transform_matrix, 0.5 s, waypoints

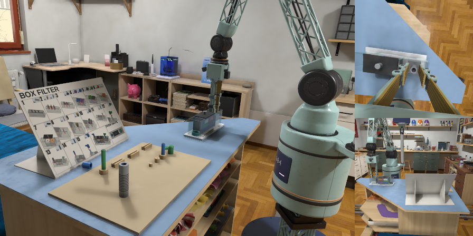R 361 -361 101, 2 -1 -100, -60 -80 0, 36. Base. Camera 751 1014 465, -14 -95 -29, -99 13 6
matrix: 0.796 -0.605 0.015 0.361 -0.605 -0.796 -0.010 -0.361 0.018 -0.001 -1.000 0.101; gripper: 0.036
base: 0.000 0.000 0.000

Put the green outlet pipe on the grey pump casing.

matrix: 0.796 -0.605 0.016 0.373 -0.605 -0.796 -0.008 -0.342 0.018 -0.003 -1.000 0.151
